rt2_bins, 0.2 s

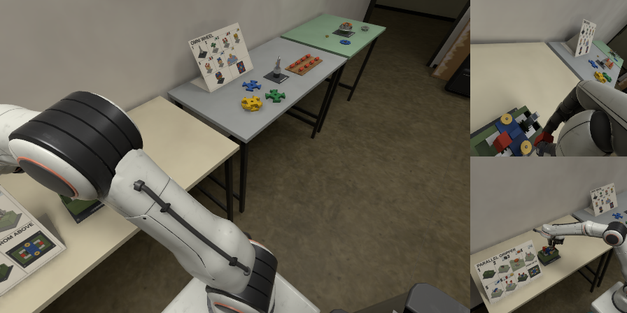R 672 116 161, 2 1 -100, 38 -93 -1, 1, tips 21 52 176, 23 83 178, 9 64 89, -14 60 79, -31 59 72. Base. Camera -6 99 756, 45 -50 -74, -74 -67 0

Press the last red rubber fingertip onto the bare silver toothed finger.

0 147 110 136 127 128 85 255 128 128 128 128 128 128 128 128 128 128 128 128 128 128 128 128 128 128
